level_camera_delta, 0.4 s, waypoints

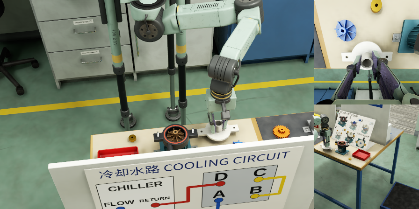R 145 1061 880, 0 100 0, -100 0 -9, 25. Camera 1115, -4 73 68, 100 5 0

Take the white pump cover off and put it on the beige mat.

R500522500500500500490
